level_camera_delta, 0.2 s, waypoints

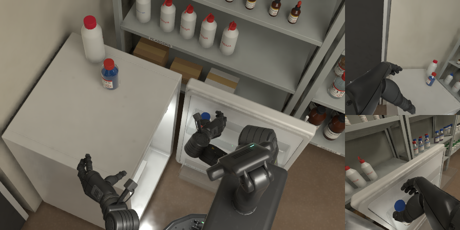R 228 1631 862, -18 62 76, 97 1 22, 63, tips 15 7 125, 21 86 125, 4 86 125, -13 87 121, -28 88 109. L -135 1274 497, 14 62 77, 93 19 -32, 96, tips 15 12 123, 21 -106 124, 4 -106 125, -13 -107 122, -28 -104 102. Camera 2445, 4 88 47, 100 -5 0

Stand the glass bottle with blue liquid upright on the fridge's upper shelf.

R501486497500500500501t500499500i500500500m500501500r500500500l500500500 L500500500
